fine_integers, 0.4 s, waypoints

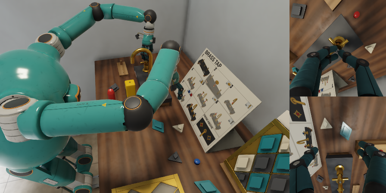R 557 -79 151, 0 0 -100, -100 -1 0, 104, tips 0 -61 146, 12 60 147, -12 60 147. L 558 308 147, -8 -6 -100, 69 71 -10, 0, tips 0 9 145, 12 -9 147, -12 -5 145. Base. Camera 342 -656 692, 15 74 -65, 98 -21 -2
55719,-7861,15096,-22324,22102,10,10363,0,-6062,14590,1152,6022,14657,-1151,6000,14687,55808,30816,14662,-11614,-28563,1276,0,0,937,14536,1152,-889,14660,-1151,-529,14520,0,0,0

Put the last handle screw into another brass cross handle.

55605,-7832,15093,-22338,22125,31,10288,0,-5977,14585,1152,5977,14624,-1151,6024,14608,55729,30745,14565,-11623,-28590,1142,2,0,681,14482,1151,-366,14450,-1151,-487,14469,2,-12,6
